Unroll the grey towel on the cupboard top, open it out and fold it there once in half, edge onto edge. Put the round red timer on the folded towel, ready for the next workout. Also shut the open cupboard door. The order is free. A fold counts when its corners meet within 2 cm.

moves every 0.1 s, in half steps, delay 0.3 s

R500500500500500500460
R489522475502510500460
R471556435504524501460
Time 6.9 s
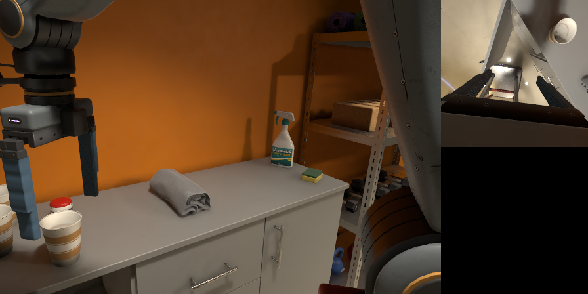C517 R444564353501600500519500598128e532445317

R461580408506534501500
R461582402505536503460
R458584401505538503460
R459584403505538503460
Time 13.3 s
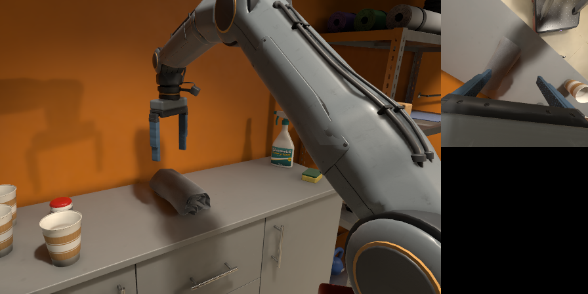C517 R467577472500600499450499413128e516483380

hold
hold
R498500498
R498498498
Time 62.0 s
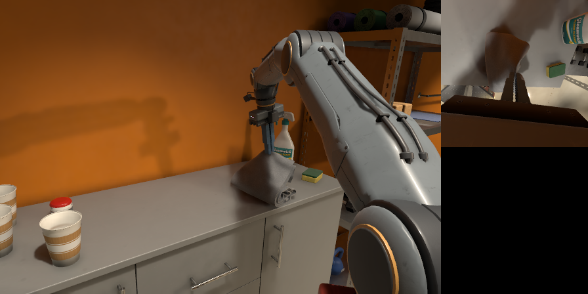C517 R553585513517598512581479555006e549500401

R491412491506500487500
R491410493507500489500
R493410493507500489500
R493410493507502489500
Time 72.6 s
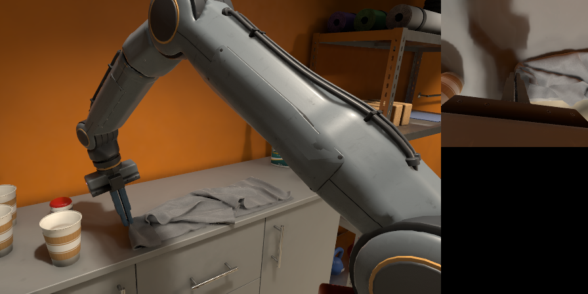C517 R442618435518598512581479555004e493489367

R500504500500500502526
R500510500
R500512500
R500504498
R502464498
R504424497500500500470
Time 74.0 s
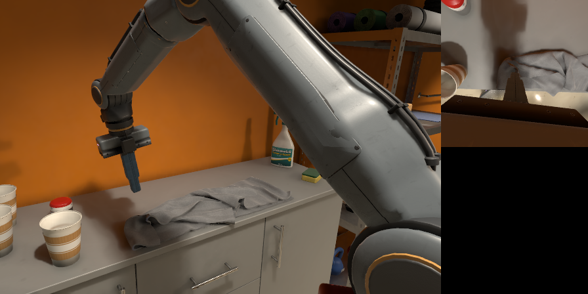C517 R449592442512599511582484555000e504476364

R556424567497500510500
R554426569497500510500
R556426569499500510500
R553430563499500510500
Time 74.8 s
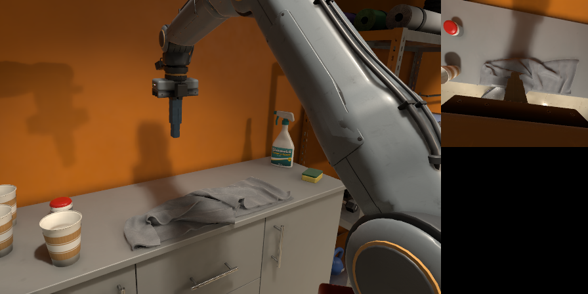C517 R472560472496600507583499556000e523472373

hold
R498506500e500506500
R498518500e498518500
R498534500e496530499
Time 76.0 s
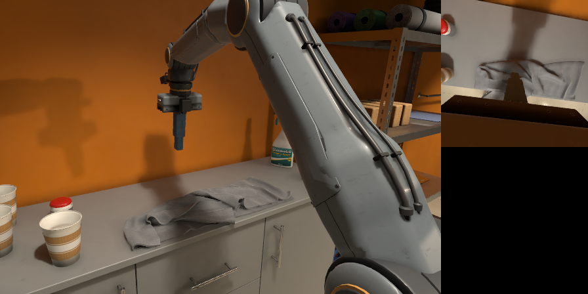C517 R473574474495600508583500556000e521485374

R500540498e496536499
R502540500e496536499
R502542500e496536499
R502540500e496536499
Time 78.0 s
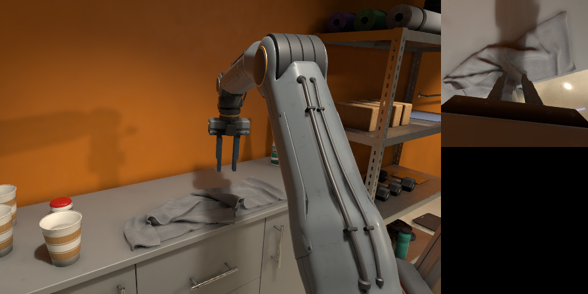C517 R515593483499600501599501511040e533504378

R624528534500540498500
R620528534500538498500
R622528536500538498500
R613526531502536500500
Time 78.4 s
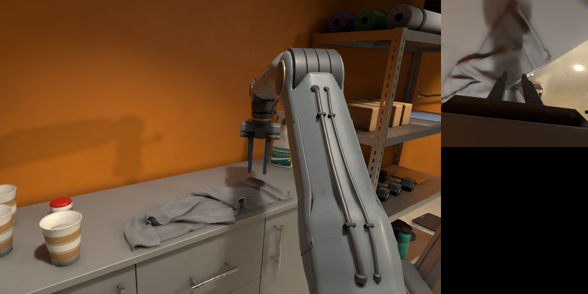C517 R542597490499600499598501481040e544509385

R573518518502524500500
R523504507
hold
R500500500500500498500
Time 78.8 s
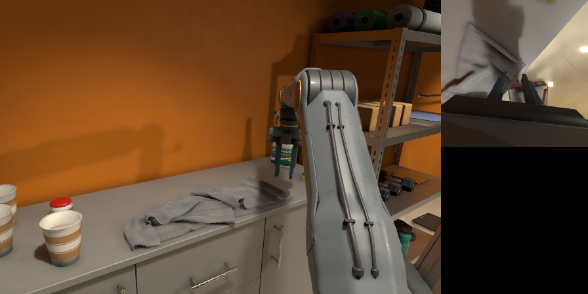C517 R567603496499600499589501455040e555518392

hold
hold
R504536499500492500506
R508570501502486500500
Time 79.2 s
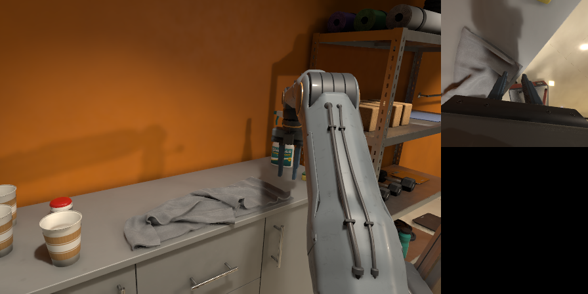C517 R568603497500600499589500453040e556519393

R506574501500490500500
R502550500500496500500
R500546500
R500542500
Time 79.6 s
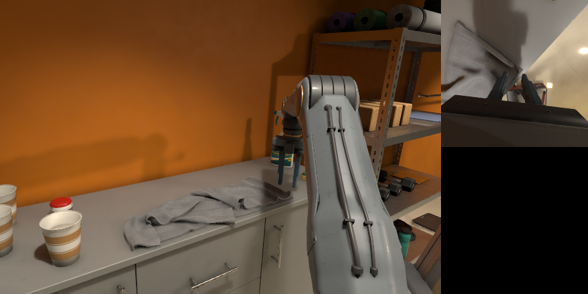C517 R569613497500600500591500459040e557521394

R500526500
hold
hold
R500500500500500500460
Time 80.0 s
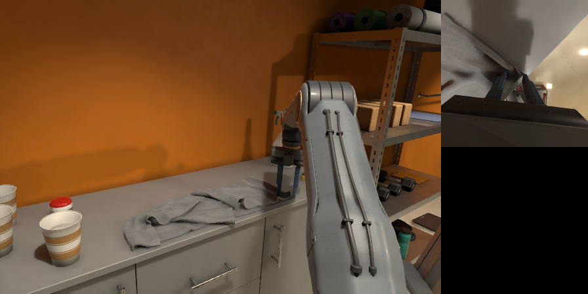C517 R569622497500600499592500460046e557523396

R500500500500500500460
R500500500500500500460
hold
R500500500500500500460
R500500498500500500490
R500500498500500500495
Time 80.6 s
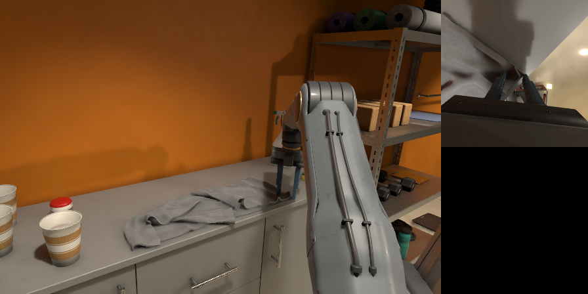C517 R569623497500600500592500460043e557524396

hold
hold
hold
hold
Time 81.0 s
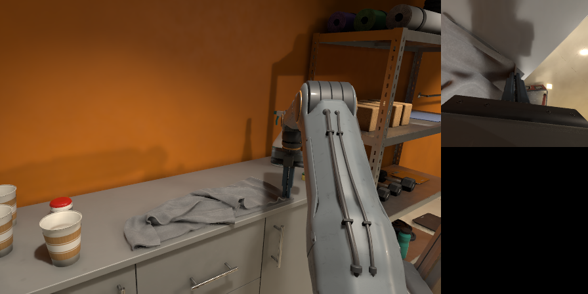C517 R569623497500600500592500460011e557523396

hold
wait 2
R491460511506504503500
R481422523511510507500
R475402528514514510500
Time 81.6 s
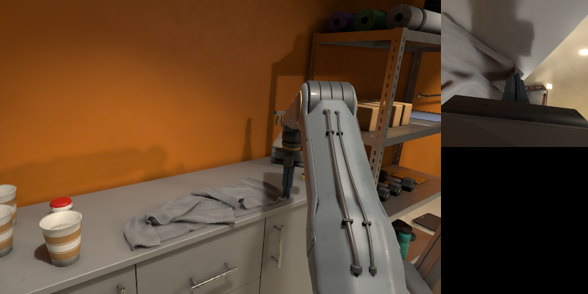C517 R569623497500600500592500460003e557523396

R474412532512516511500
R469412541516518512500
R460422550520520515500
R453428559525524519500
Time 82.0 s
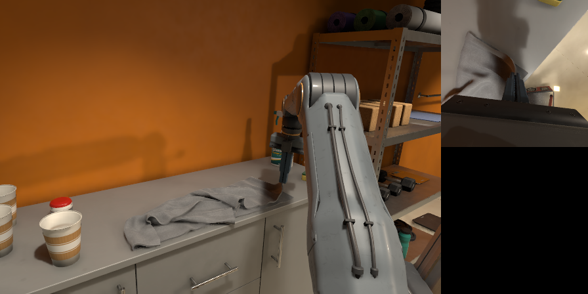C517 R565607502495600507588508453003e557519393

R448438566525528521500
R447450572527530521500
R447458574529530520500
R447464574529530522500
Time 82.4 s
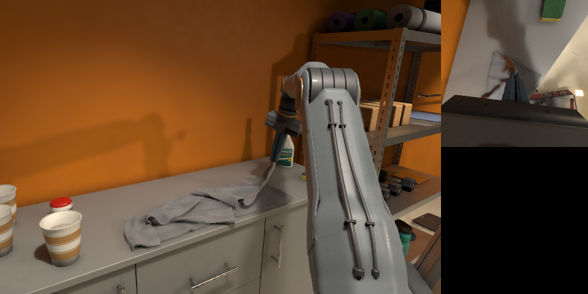C517 R556591513486596523577525441003e556517391

R446474576529530522500
R442492579529530520500
R442506579529530520500
R444522578527528521500
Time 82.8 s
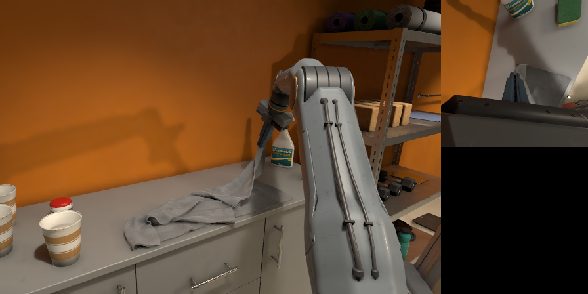C517 R545582529480587545557548433003e553516391

R448534576527526519500
R449548573524524517500
R451550569522524515500
R453556567520522513500
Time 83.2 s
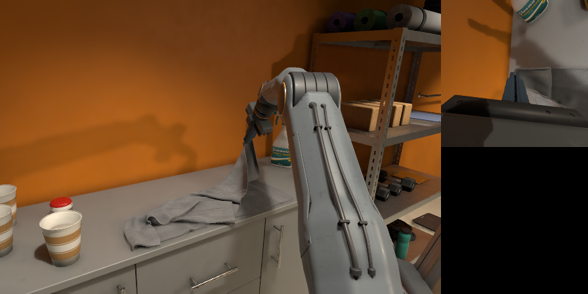C517 R533584545480574565534567434003e548519393

R456560562518518512500
R465562551515512508500
R470560544511508507500
R473562538506506503500
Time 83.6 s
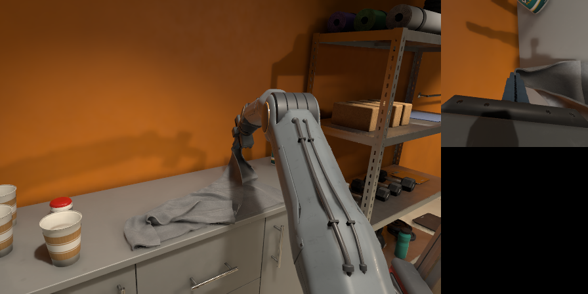C517 R522595560485562577516579440003e541530400

R475564536504504501500
R476562533504502501500
R480558531504502501500
R487536520
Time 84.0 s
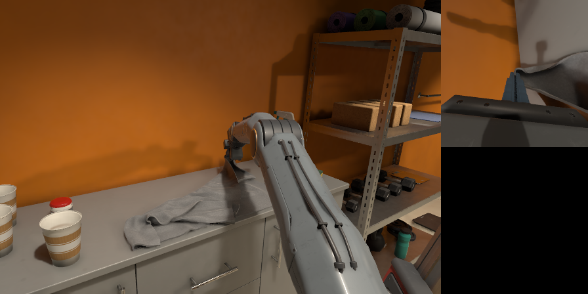C517 R516608569487556582510583445003e537546407

R493514509
hold
hold
hold
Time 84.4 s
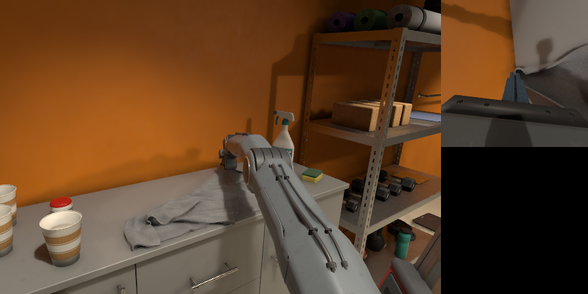C517 R512618575488555583508584446003e534564412

hold
R502500500500500502519
hold
hold
hold
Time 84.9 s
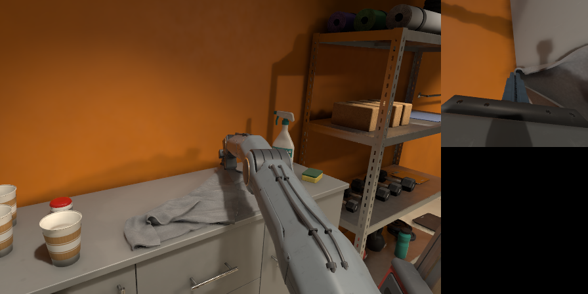C517 R512618575488555583508584446003e534564412

hold
hold
R500494498500500500504
R501462490
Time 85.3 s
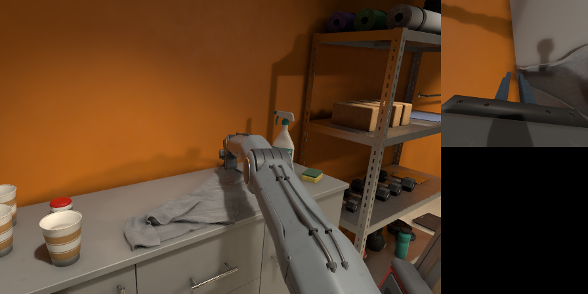C517 R512618575487554583508584446022e534564412

R503426477496502499518
R501414447486504498500
R499428417471506498500
R499438391461508497500
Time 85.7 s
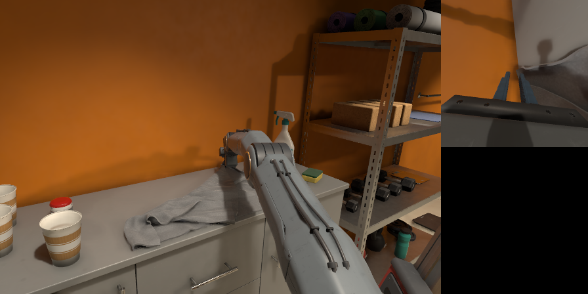C517 R513613573487554583508584446036e534560411

R500450379453510496500
R499454371449510497500
R498456369449510497500
R498458365451508497500
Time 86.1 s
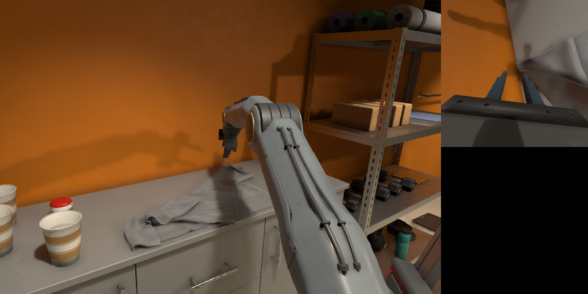C517 R512598555492571570506571429044e533536402

R498462363451508497500
R497476361453504496500
R495494359457500498500
R495510359462498499500
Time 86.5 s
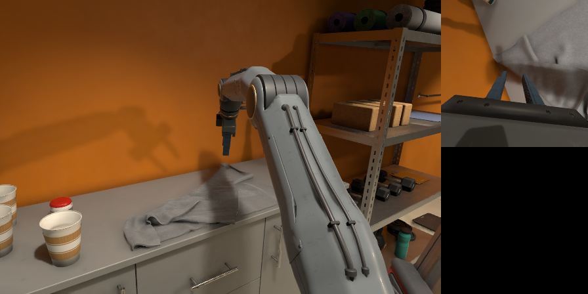C517 R512588527498590543502543410044e532521393

R496524363466494499500
R496532363467492498500
R497530373471492498500
R497522420482494498500
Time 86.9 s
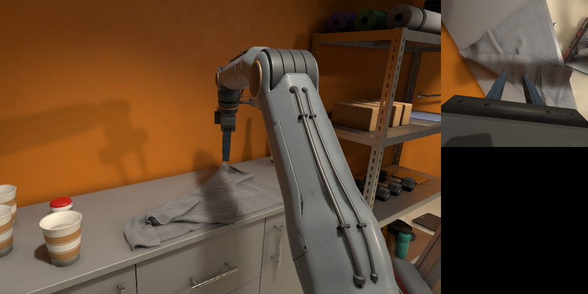C517 R511588497499599516503516401044e532510384

R498508470
R499504496496500501500
hold
R500502500498494500500
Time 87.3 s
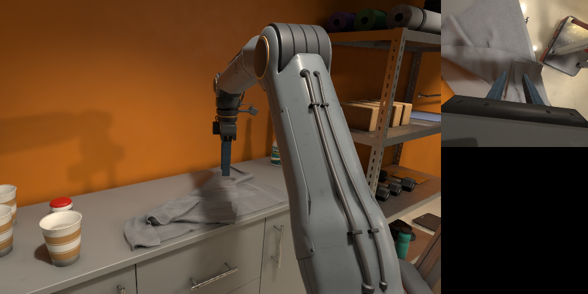C517 R511593476500600501508501400044e533500374

R501508496500464500500
R503518492500432500500
R504520487500416500500
R505522489500412500500
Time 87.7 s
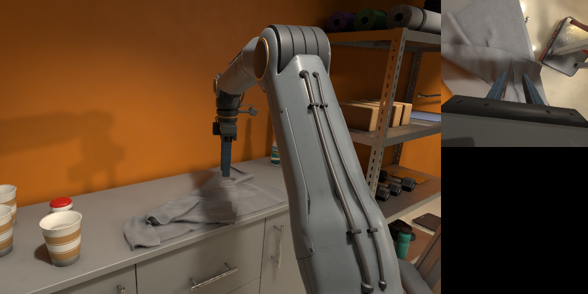C517 R511593476500600500512500401044e533501375

R506522487500412500500
R505526489500414500500
R505530491500418500500
R503536494500420498500
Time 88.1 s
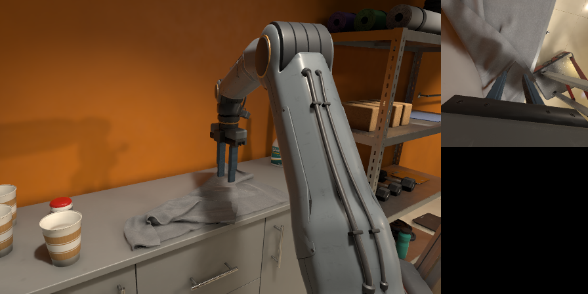C517 R512598474499600500568500427044e533500373

R503548494500426498500
R499562496500432500500
R500570500500452500500
R500568500500476500500
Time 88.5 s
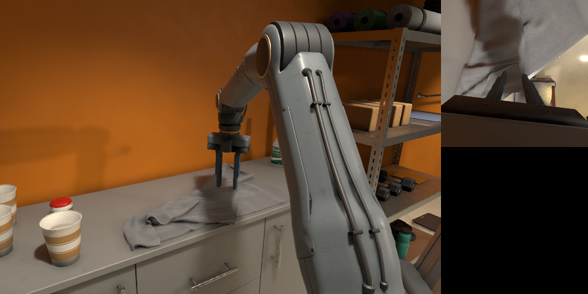C517 R513605472500600500598500479044e533500373

R500554500500490500500
R500536500
R500516500
R500506500500500500497
